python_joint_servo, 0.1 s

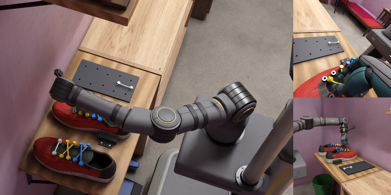R joints -51 82 -85 58 54 101 146, 540 88 106, 32 -13 -94, -83 -51 -21, 6, tips 13 26 105, 13 52 105, 5 37 62. Torso joints 458. Base. Camera 217 901 1515, 7 -54 -84, -95 -30 11
arm.servo_j([-0.885, 1.427, -1.485, 1.005, 0.942, 1.771, 2.546])
arm.gripper.move(0.006)
arm.move_thumb(0.013, 0.026, 0.105)
arm.move_index(0.013, 0.052, 0.105)
arm.move_middle(0.005, 0.037, 0.062)
torso.move(0.458)
base.move(0.000, 0.000, 0.000)

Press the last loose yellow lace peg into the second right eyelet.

arm.servo_j([-0.885, 1.426, -1.486, 1.004, 0.942, 1.773, 2.546])
arm.move_thumb(0.013, 0.027, 0.105)
arm.move_index(0.013, 0.053, 0.105)
arm.move_middle(0.005, 0.037, 0.063)
